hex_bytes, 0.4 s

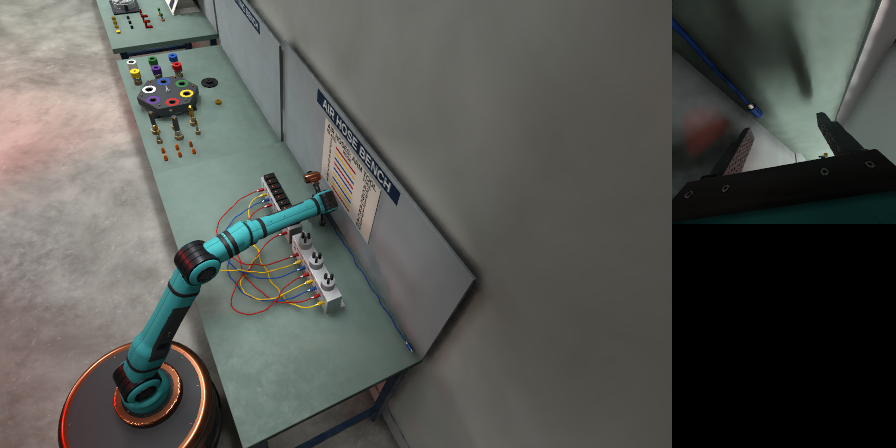R 23 1401 1251, -19 77 60, -92 7 -39, 88. Base. Camera 1450, 7 77 63, 100 -9 0

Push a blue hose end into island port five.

87E7F18BA80B843816340800800800
